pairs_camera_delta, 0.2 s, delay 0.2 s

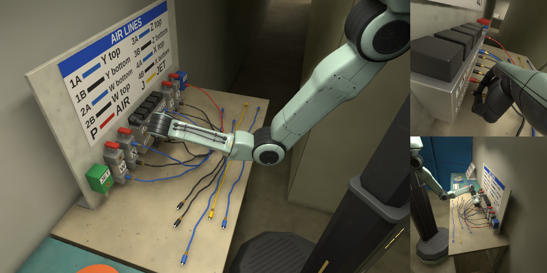R -180 21 1065, -33 61 73, 42 -60 69, 0, tips 22 42 129, 25 68 130, 8 54 75, -14 52 67. Base. Camera 762, 0 -76 -66

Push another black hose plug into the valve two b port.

position x=-16 y=-5 z=+2 rotation rx=+0.1 ry=+0.3 rz=+1.1 grip=+1 thumb thumb_x=+1 thumb_y=+11 thumb_z=-5 index index_x=+2 index_y=-10 index_z=-5 middle middle_x=+0 middle_y=+0 middle_z=+1 ring ring_x=+0 ring_y=+0 ring_z=+0 | base forward=+0 left=+0 turn_left=+0.0
